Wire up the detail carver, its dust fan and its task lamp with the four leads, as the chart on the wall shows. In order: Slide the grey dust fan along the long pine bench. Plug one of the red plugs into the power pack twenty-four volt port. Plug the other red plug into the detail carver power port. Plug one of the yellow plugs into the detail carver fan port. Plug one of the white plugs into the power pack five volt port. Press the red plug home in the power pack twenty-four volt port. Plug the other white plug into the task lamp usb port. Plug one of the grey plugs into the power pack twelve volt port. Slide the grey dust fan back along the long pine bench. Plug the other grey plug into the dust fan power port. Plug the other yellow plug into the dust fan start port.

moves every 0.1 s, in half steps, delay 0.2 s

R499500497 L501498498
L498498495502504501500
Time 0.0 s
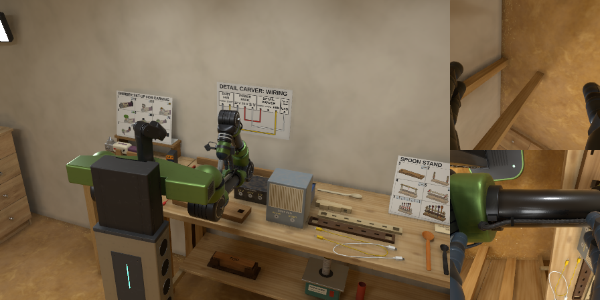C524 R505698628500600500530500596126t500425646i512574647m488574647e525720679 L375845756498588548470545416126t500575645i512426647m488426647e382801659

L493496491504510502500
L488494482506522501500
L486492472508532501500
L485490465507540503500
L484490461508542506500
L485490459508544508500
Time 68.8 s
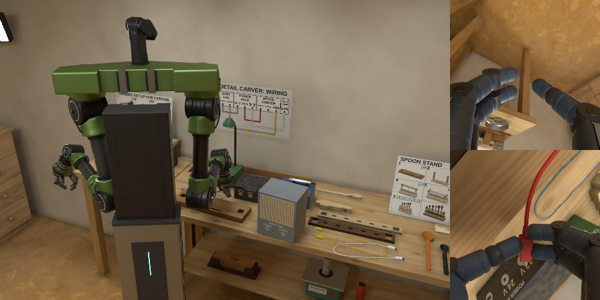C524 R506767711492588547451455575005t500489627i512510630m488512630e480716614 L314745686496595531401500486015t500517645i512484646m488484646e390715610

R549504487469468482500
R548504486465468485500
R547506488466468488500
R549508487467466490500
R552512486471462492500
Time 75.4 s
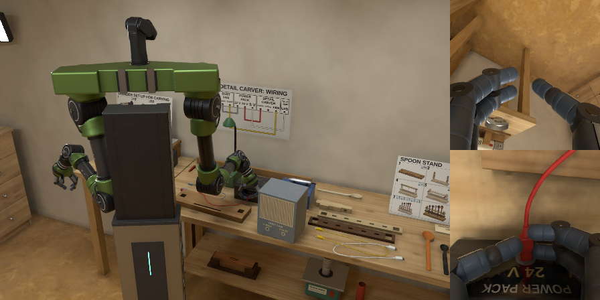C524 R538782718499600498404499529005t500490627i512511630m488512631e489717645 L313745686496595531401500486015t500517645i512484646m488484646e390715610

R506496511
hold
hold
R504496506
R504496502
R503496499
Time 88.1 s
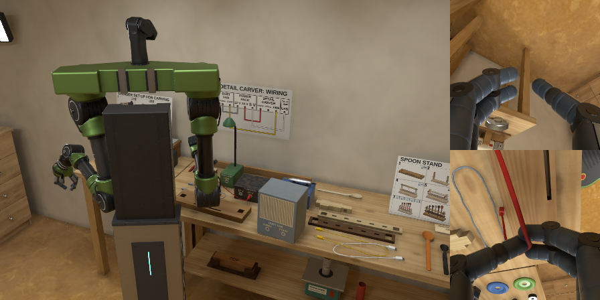C524 R476745718488599507447500415000t500495629i512502630m488506631e487717618 L314745686496595531401500486015t500517645i512484646m488484646e390715610

R476460490500494500500
R462478481500486500500
R453490473500480500500
R465508474500480500500
R487522479
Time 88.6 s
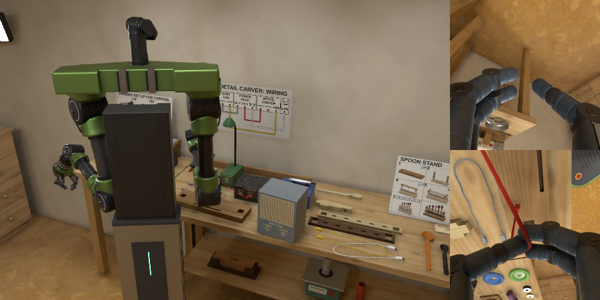C524 R471738716488599506452500412000t500495629i512502631m488506631e488717619 L314745686496595531401500486015t500517645i512484646m488484646e390715610

R510536482
R526542485499498497500
R540544483
R550540480498502495500
R555536478498504495500
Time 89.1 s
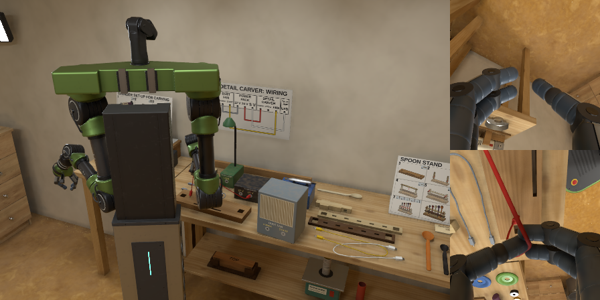C524 R472744712488599505457500410000t500495629i512502630m488506631e489716613 L313745686496595531401500486015t500517645i512484646m488484646e390715610

R557532479498506495500
R556534481498506495500
R554534482498506495500
R549538482498506495500
R547538483498508495500
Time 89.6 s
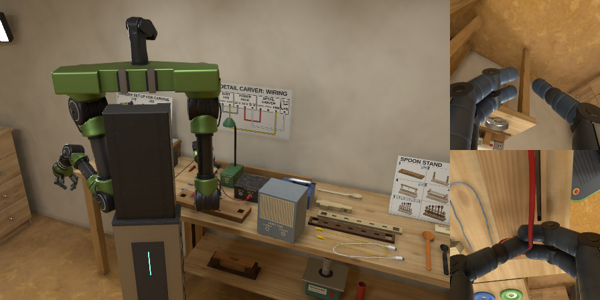C524 R483751708491600504454499411000t500495629i512502630m488506631e487714606 L314745686496595531401500486015t500517645i512484646m488484646e390715610

R547540483498508495500
R547542483498510495500
R547544481498510495500
R547546481498510495500
R546548480498510495500
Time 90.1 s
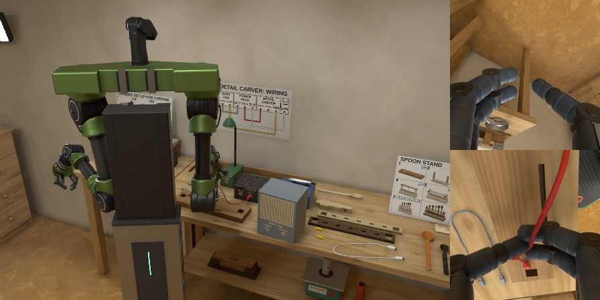C524 R491759705494600502450499414000t500495629i512502630m488506631e484713603 L314745686496595531401500486015t500517645i512484646m488484646e390715610

R541548481498510495500
R540548483498512495500
R539548486498512495500
R538550488497512497500
R533552488497512497500
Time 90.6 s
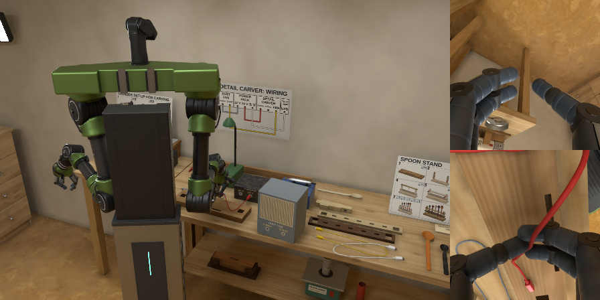C524 R501769701498600501443499418000t500495629i512502630m488506631e480713601 L314745686496595531401500486015t500517645i512484646m488484646e390715610

R528546490499512497500
R521538492499508497500
R513522495
R506512496
R503504497501502498500
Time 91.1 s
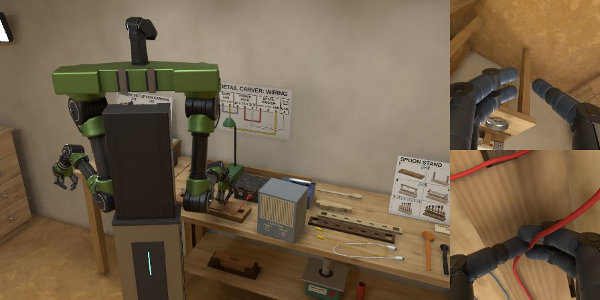C524 R506778700499600499437499422000t500495629i512502630m488506631e478713602 L314745686496595531401500486015t500517645i512484646m488484646e390715610

hold
R501500498
hold
hold
Rt500503497i500499498m500496497
Rt500492500i500510501m500507499
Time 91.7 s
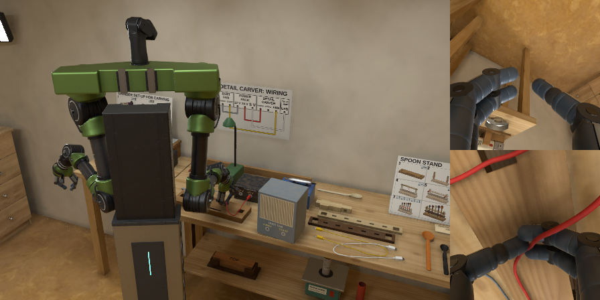C524 R507779700500600500437500423000t500495629i512502630m488506631e478713602 L314745686496595531401500486015t500517645i512484646m488484646e390715610

Rt500480501i500522501m500517500
Rt500476502i500519501m500521501
Rt500482501i500518500m500517500
Rt500492500
hold
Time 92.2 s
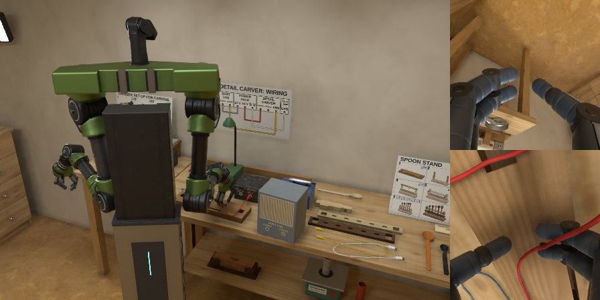C524 R507779700500600500437500423034t500472630i512523631m488525631e478713602 L314745686496595531401500486015t500517645i512484646m488484646e390715610

hold
hold
hold
R494498504500504500500
R487498510500508500500
R477496518500512500500
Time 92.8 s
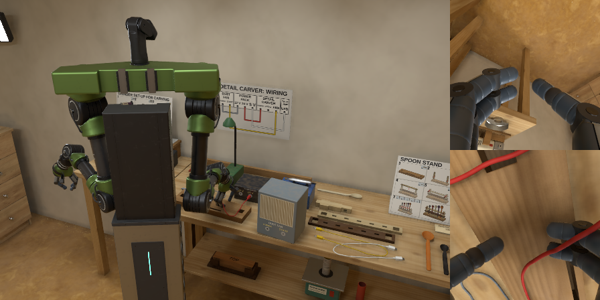C524 R507779700500600500436500423042t500470630i512529631m488529630e478713602 L314745686496595531401500486015t500517645i512484646m488484646e390715610

R470494524500516500500
R465492531500510500500
R463488534500502500500
R464484532500494500500
R467480531500488500500
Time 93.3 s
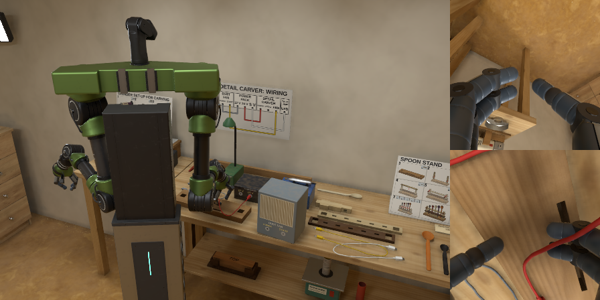C524 R501778705500600500431500428042t500470630i512529631m488529630e483714606 L314745686496595531401500486015t500517645i512484646m488484646e390715610

R474480526499488502500
R480480520499490502500
R488486512
R493492506500496500500
hold
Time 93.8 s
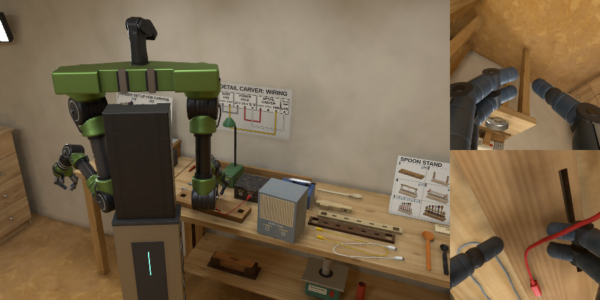C524 R496774710500600499436500423042t500470630i512529631m488529630e484716610 L314745686496595531401500486015t500517645i512484646m488484646e390715610

hold
R501498498
hold
R501500498499502502500t500498500i500502500m500501500
R499502497499506502500
R496502498498510504500t500496502i500504502m500504502
R494502498498516506500
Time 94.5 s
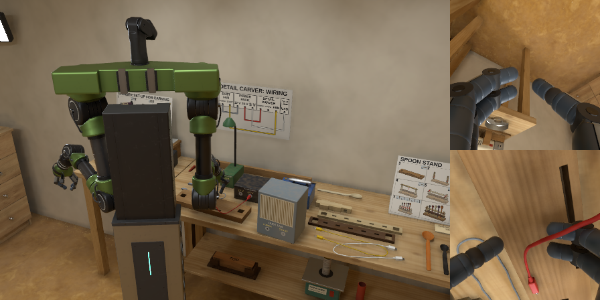C524 R495774710500600499436499423043t500469630i512530631m488529630e485716611 L314745686496595531401500486015t500517645i512484646m488484646e390715610

R494502499495520507500t500494506i500506506m500506506
R493502497495522507500i500504505
R492502499495522507500t500494507i500505507m500505507
R492502499495524507500i500503505m500504505
R492502499493524506500t500495507i500505507m500506507
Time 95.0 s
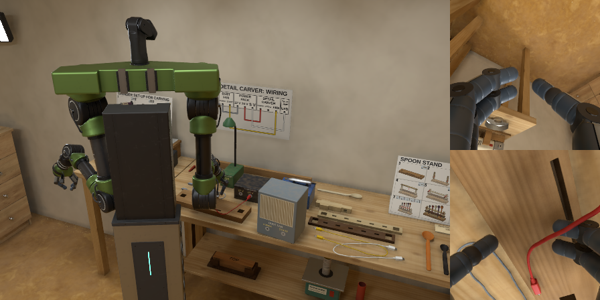C524 R494774710496600497428495431058t500462636i512537637m488537636e485716613 L314745686496595531401500486015t500517645i512484646m488484646e390715610

R492502499493524506500
R492504499495522507500t500495505i500505505m500505505
R492504499494522508500
R492504499494522508500t500495502i500505502m500505502
R492504499494524508500
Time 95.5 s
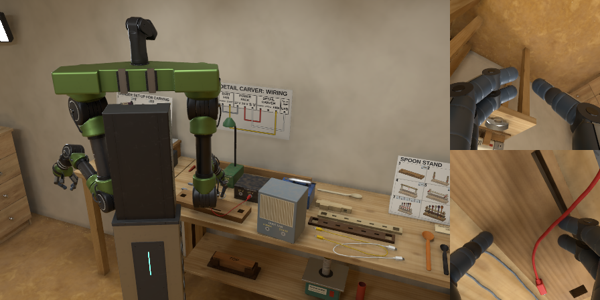C524 R492775710491599494418489444074t500454645i512545646m488545645e485717617 L314745686496595531401500486015t500517645i512484646m488484646e390715610

R492502499495522507500t500496500i500504500m500504500
R494502498496518505500m500502500
R496502498497512503500
hold
hold
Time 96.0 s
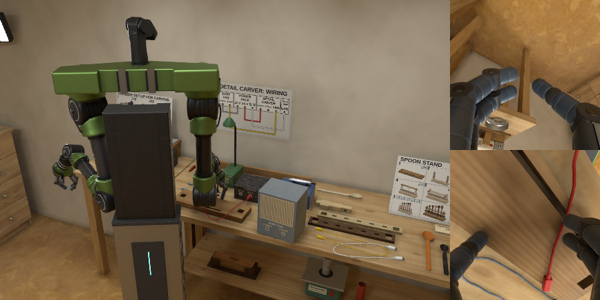C524 R491776710485599493411483457084t500449646i512550647m488550647e485717620 L314745686496595531401500486015t500517645i512484646m488484646e390715610

hold
R496498500
R489496504501502498500t500504500i500497500m500497500
R479494508502504494500t500503500
R472494514503504493500t500508496i500491496m500491496
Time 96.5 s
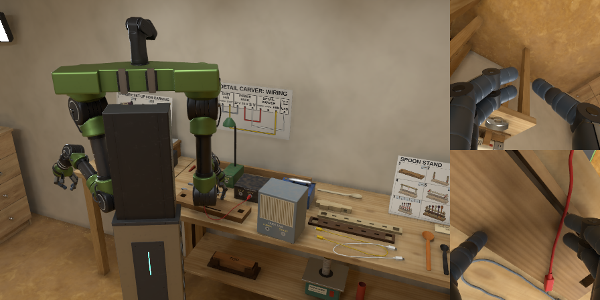C524 R490776710484598492411483459083t500450645i512550647m488550647e485718621 L314745686496595531401500486015t500517645i512484646m488484646e390715610

R469494517504504491500t500506498i500498500m500498500
R469492521506504492500t500508499i500494500m500494500
R469494521505506493500t500505493i500494493m500494493
R471494522504506495500t500504493i500490487m500490487
R471498522503506497500t500502493i500497493m500497493
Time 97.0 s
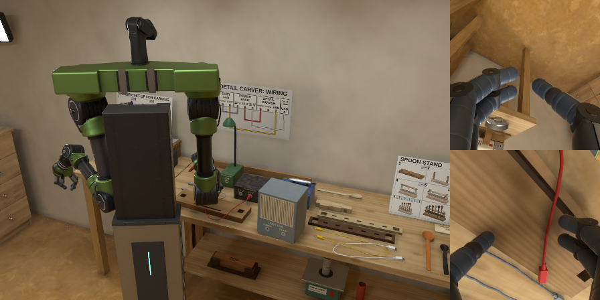C524 R484775714490599496408489461063t500460642i512540644m488540644e486718624 L314745686496595531401500486015t500517645i512484646m488484646e390715610

R473500523t500504493i500497493m500497493
R474500526503504497500t500505493i500496495m500496495
R475502526503504497500t500505495
R475502526503506497500t500505498i500496498m500496498
R477500529503506497500t500504499i500496499m500496499
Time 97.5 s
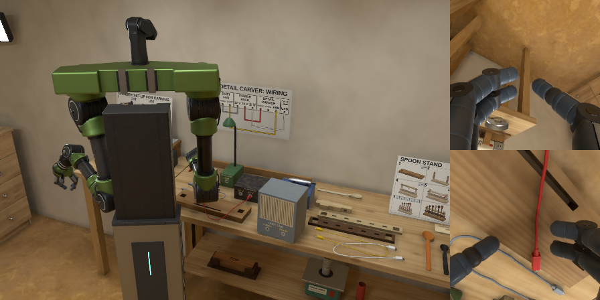C524 R479775719492600498407492464047t500467630i512531631m488531631e485718630 L314745686496595531401500486015t500517645i512484646m488484646e390715610

R477502529503506497500t500505500i500495500m500495500
R476502531t500503499i500498500m500498500
R478504532503506497500t500503500i500497500m500497500
R479504532i500499500m500499500
R484504528503504497500t500504499i500497499m500497499
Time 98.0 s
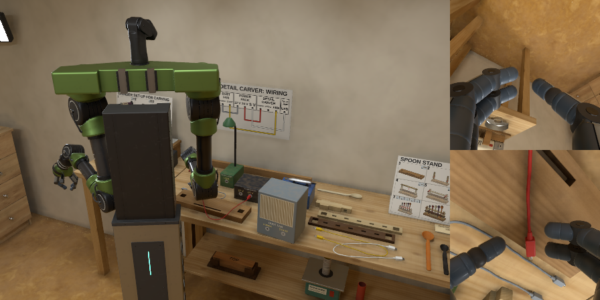C524 R474776726494600500406494468037t500473629i512527631m488527631e483718636 L313745686496595531401500486015t500517645i512484646m488484646e390715610

R489504521503504499500t500501500i500499500m500499500
R493504512t500503499i500498500m500498500
Rt500502500i500497500m500497500
Ri500499500m500499500
Rt500504498i500497499m500497499
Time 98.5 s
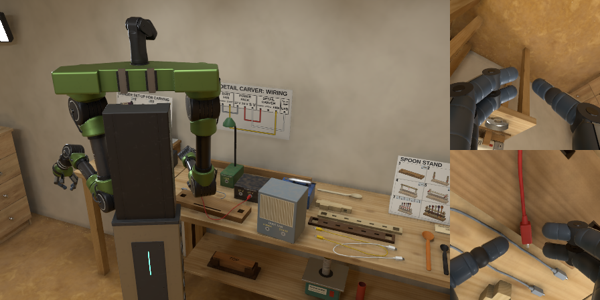C524 R472777730495600502405496470030t500476629i512524630m488524630e482718641 L313745686496595531401500486015t500517645i512484646m488484646e390715610

Rt500501500i500499500m500499500
Rt500503499i500497499m500497499
R501502498t500500501i500499500m500499500
R500506496499500502500t500499502i500500501m500500501
R500512496498500504500t500500501i500500501m500500501
R498518495498498506500t500499501
R498524495499498508500
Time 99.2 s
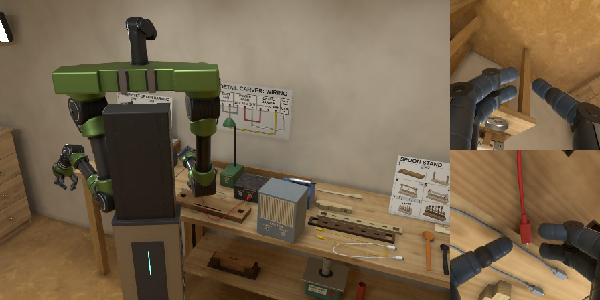C524 R471777730495600501405495470026t500478629i512521630m488521630e482718641 L313745686496595531401500486015t500517645i512484646m488484646e390715610

R499528497
R499528497499500506500
R501524498
R501516498
R502510496500500500500
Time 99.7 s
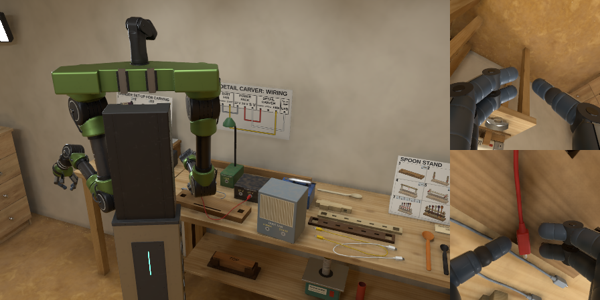C524 R471782730490600500405491469026t500478630i512521631m488521631e482718641 L313745686496595531401500486015t500517645i512484646m488484646e390715610

hold
Rt500504501i500495500m500495500
R500506496
Ri500495500m500495500
Rt500503502i500495500m500495500
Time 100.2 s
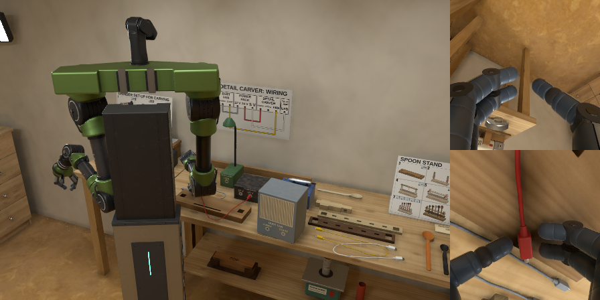C524 R471783730491600501405491469020t500481628i512519631m488519631e482718641 L314745686496595531401500486015t500517645i512484646m488484646e390715610

Rt500503502i500495500m500495500
Rt500503501i500495500m500495500
Rt500499501i500495500m500499500
Rt500501500i500499499m500498499
Rt500505497i500497497m500495497
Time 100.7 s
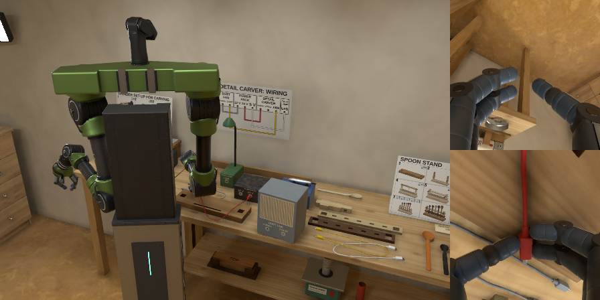C524 R471783730491600500405491469009t500487628i512512631m488513631e482718641 L314745686496595531401500486015t500517645i512484646m488484646e390715610

Rt500509495i500494496m500492496
Rt500510495i500492496m500492496
Rm500492496
hold
hold
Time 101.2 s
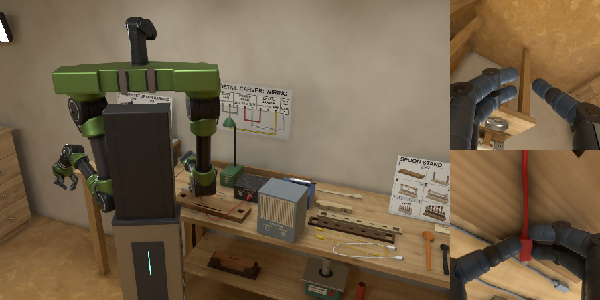C524 R471784730490600500405491469006t500488627i512511630m488512630e482718641 L313745686496595531401500486015t500517645i512484646m488484646e390715610

R499500497
R499494497
R499488497
R501480498
R502476496
R502472496
R502470496
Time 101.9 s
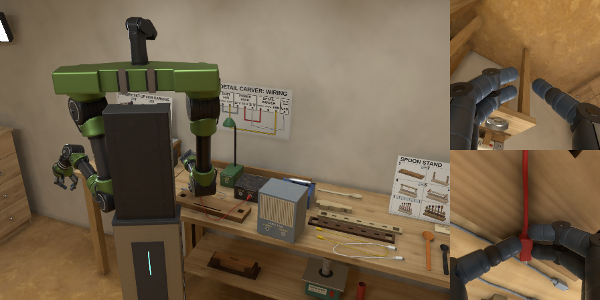C524 R471782730490600500405491469006t500489627i512511630m488512630e482718641 L313745686496595531401500486015t500517645i512484646m488484646e390715610

R501468498
R501472498
hold
hold
R501496498
